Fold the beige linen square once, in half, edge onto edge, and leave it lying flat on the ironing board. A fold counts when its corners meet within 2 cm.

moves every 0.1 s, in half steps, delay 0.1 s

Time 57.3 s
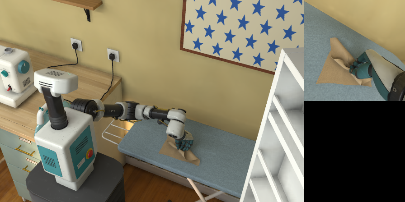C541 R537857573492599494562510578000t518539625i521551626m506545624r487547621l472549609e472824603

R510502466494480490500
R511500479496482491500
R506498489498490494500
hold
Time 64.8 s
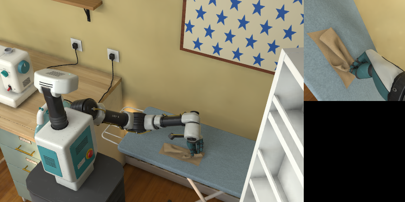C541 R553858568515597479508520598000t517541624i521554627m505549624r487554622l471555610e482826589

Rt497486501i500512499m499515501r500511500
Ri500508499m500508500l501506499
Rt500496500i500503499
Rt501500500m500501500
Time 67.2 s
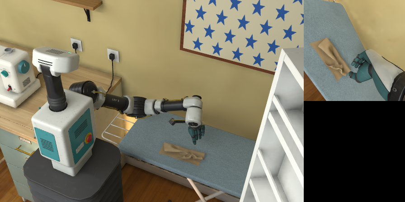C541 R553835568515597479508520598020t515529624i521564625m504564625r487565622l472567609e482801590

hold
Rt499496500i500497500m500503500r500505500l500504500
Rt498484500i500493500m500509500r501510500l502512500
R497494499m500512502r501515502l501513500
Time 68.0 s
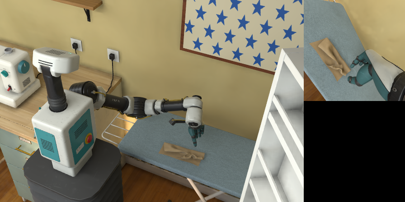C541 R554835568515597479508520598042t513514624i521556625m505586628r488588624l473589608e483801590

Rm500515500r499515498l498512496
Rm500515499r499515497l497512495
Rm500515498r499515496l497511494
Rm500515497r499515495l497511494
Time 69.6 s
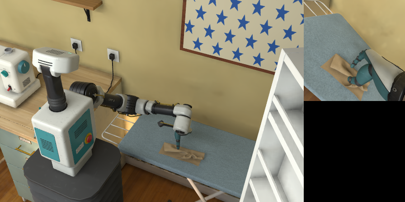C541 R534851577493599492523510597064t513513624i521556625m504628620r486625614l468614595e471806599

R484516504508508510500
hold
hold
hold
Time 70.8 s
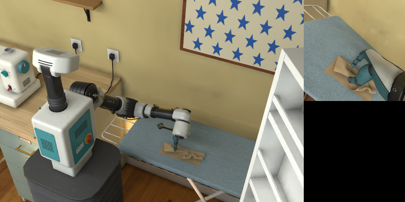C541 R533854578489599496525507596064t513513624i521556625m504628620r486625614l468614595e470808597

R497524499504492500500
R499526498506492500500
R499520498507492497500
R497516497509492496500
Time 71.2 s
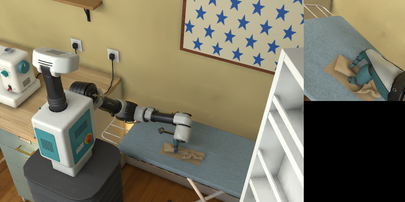C541 R533860578489599499520503598064t513513624i521556625m504628620r486625614l468614595e469811592

R496510500507494495500
R496504500503496497500
R497500499
R497500499
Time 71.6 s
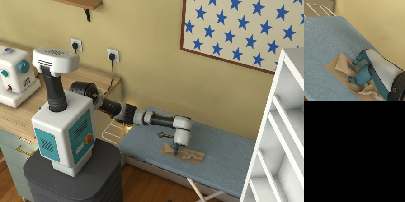C541 R533862578491600502516499599064t513513624i521556625m504628620r486625614l468614595e469813590

R497500499
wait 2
R497500499500500500500
R498502501498500501500
R498502501496500501500
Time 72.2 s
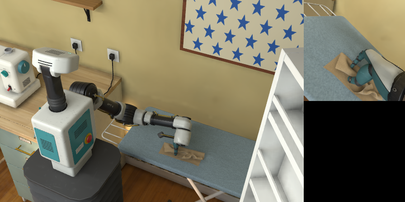C541 R533862578491600501517501599064t513514624i521556625m504628620r486625614l468614595e469813591

hold
R497500499
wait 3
Ri500507500
hold
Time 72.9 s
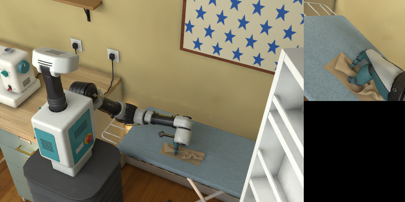C541 R533862579491600500517502599064t513513624i521555625m504628620r486625614l468614595e469812591

hold
Ri500508500
Ri500509501
Ri500509501
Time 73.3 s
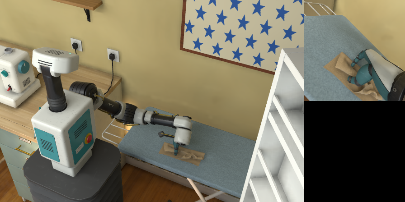C541 R533862578491600500517502599067t514514624i521563624m504628620r486625614l468614595e469812591

Ri500511501
Ri500511501
hold
hold
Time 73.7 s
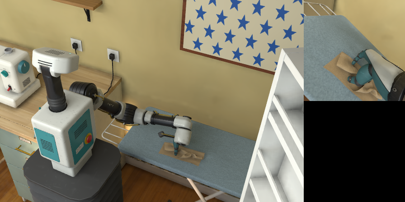C541 R533862578491600500517502599071t513514624i521571625m504628620r486625614l468614595e469812591

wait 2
Ri500513501
Ri500515501
hold
Ri500512500
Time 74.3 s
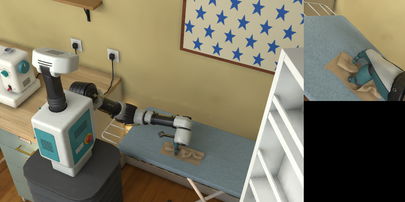C541 R533862578491600500517501599076t513513624i521579626m504628620r486625614l468614595e469812591

Ri500509500
Ri500508500
hold
Ri500507500
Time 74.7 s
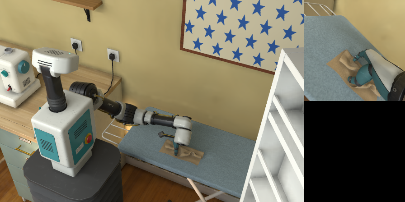C541 R533862578491600500516501599080t513513624i520587626m504628620r486625614l468614595e469812591

hold
Ri500507500
hold
Ri500507500
Ri500507500
hold
Ri501508499
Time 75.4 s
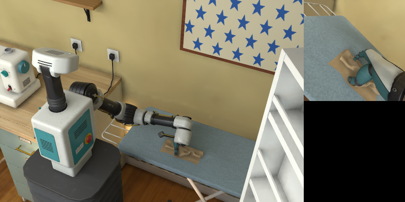C541 R533862578491600500516501599082t513513624i520592627m504628620r486625614l468614595e469812591

Ri501509499
hold
hold
hold
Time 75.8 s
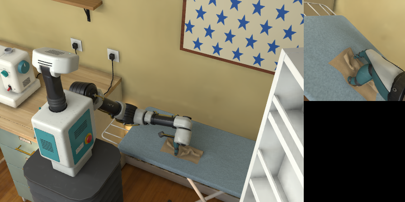C541 R533862578491600500517502599086t513513624i521600626m504628620r486625614l468614595e469812591

hold
hold
R496488501494502500500
R497476503486504503500
R494460502484506502500
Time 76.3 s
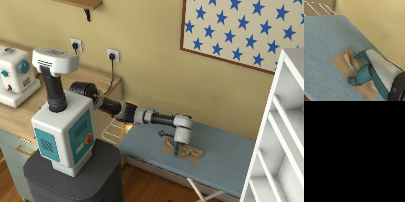C541 R533860579490599496518506598087t513513624i521601626m504628620r486625614l468614595e469810594

R494450500484506502500
R493450498484506504500
R495468498
hold
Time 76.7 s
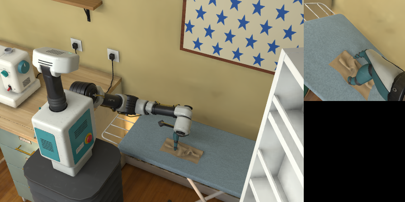C541 R532852578487598486521516596087t513513624i521601626m504628620r486625614l468614595e471804600

R497496497
hold
Rt499493500i500502499
Rt501508500i500499500
Rt502520499i500494501
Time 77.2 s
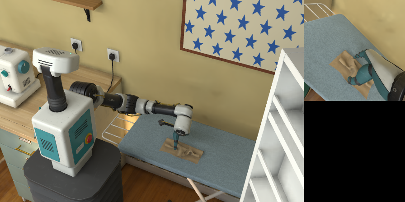C541 R532852578487598486521516596090t513510625i521602625m504628620r486625614l468614595e471804600

Ri500491502
Rt502514499i500491501
Ri500493501
Ri500495500
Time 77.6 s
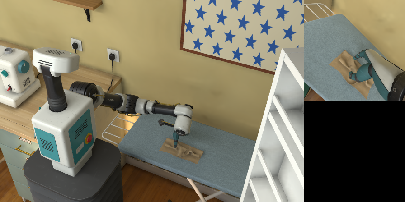C541 R532852578487598486521516596064t515531624i521592627m504628620r486625614l468614595e471804600

Rt500500501i500495500
hold
Ri500496499
Ri500496499
Ri500496499
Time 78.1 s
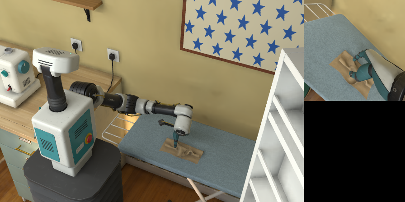C541 R532852578487598486521516596059t515532625i521583626m504628620r486625614l468614595e471804600

Ri500495499
hold
R500492500500504500500
R504482500496516501500
R510470498493528505500
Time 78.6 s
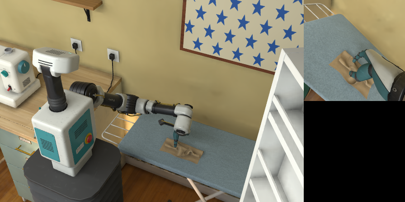C541 R533851578486598486526517595057t515532625i521579625m504628620r486625614l468614595e471804601

R514464499490540506500
R516464498488548507500
R517466500486554508500
R518472497485558510500
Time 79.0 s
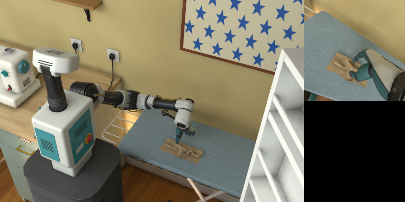C541 R536844578475596484554527580057t515532625i521579625m504628620r486625614l468614595e473799604

R518478497485560510500
R516484498484560508500
R514486497483560507500
R512488498485560506500
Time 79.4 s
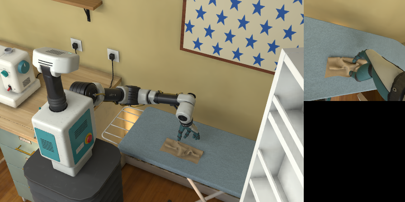C541 R540841577462592488579539547057t515532625i521579625m504628620r486625614l468614595e473794608

R509492496485560506500
R509492496485560506500
R507494497483560507500
R506494498483560507500
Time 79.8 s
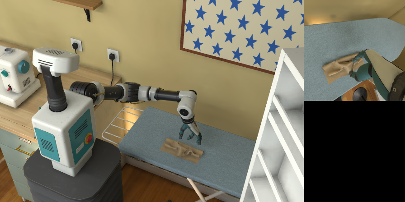C541 R542840577454589496588546505057t515532625i521579625m504628620r486625614l468614595e473792609

R504496499484560504500
R502496499484558502500
R498496501484560502500
R497496503482560503500
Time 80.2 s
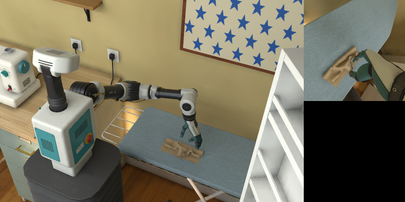C541 R543840578451587506580547462057t515532625i521579625m504628620r486625614l468614595e473791610

R494498502481560501500
R493498503480560499500
R489498504480560499500
R488498507480560499500
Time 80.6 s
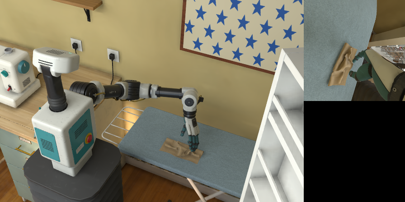C541 R542840579455588514555539426057t515532625i521579625m504628620r486625614l468614595e473790611

R486498508480560499500
R484500508480558497500
R480502510479558495500
R476504511479558495500
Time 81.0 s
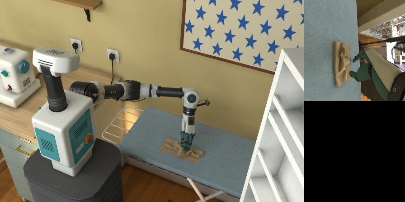C541 R540841581464591517518525405057t515532625i521579625m504628620r486625614l468614595e474790611

R475506512479558495500
R473508513479558495500
R471512513476558494500
R470516512478554493500
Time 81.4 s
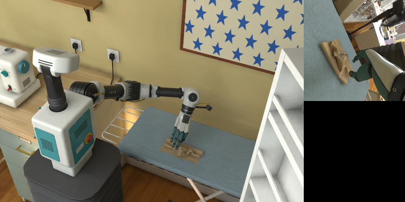C541 R535843584474595515478510403057t515532625i521579625m504628620r486625614l468614595e474791610

R470522512481550495500
R469524510483542496500
R475524508486534497500
R477524507488528496500
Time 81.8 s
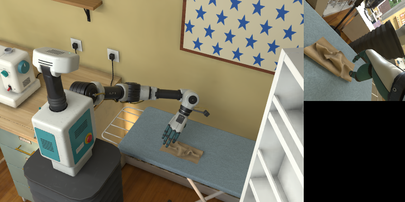C541 R531849586480598510450498414057t515532625i521579625m504628620r486625614l468614595e473793609

R480520504490522497500
R484514502495516498500
R489506500497508499500
hold
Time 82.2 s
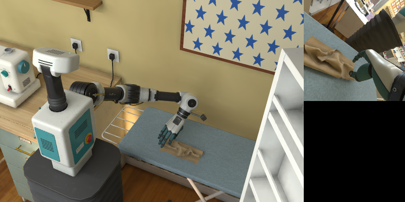C541 R528853587483598506439495421057t515532625i521579625m504628620r486625614l468614595e473795608

hold
hold
R495504498499506498500
R490518497500512494500
R488524496499518492500
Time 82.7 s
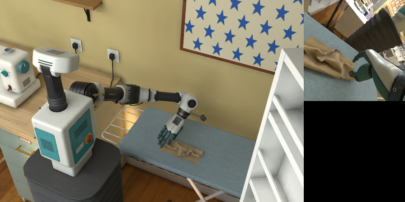C541 R528854587484598507437495422057t515532625i521579625m504628620r486625614l468614595e473795608

R488524496499522492500
R490518497501526491500
R493512498501530491500
R495506498502524493500
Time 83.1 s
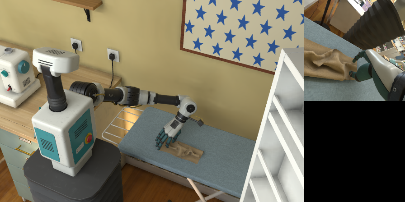C541 R527860587491599508425499434057t515532625i521579625m504628620r486625614l468614595e472797606

hold
R496498500
R496498500
hold
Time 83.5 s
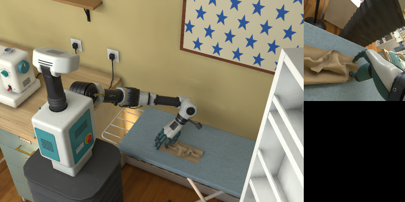C541 R526861586494599509420501440057t515532625i521579625m504628620r486625614l468614595e472798606

hold
hold
R497498497
R495502498
R495502498
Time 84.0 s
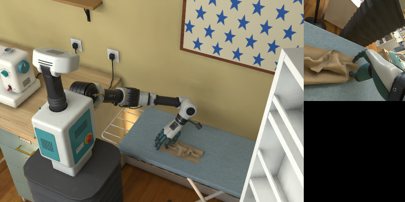C541 R526861586494599509420501440057t515532625i521579625m504628620r486625614l468614595e472798606

hold
R497498499
hold
hold
Ri500504500
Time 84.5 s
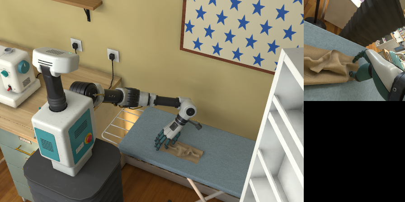C541 R526862586494599509420500440057t515532625i521579625m504628620r486625614l468614595e472798605

Ri500512500
Ri500512500
Ri500514499
Ri500512499
R496498500i500507500
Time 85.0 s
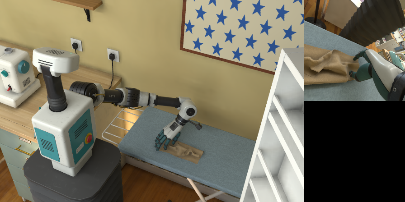C541 R526862586494599509420500440064t515532625i521593625m504628620r486625614l468614595e472798605

R496498500
Ri500498501
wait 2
Rt498484499i500498501
Rt498483499
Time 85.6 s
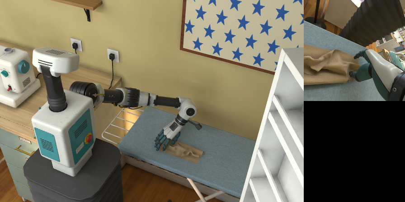C541 R526862586494599509420501440066t515532625i521597625m504628620r486625614l468614595e472798605

Ri500499501
Ri500501500
Rt500498500
Ri500503500
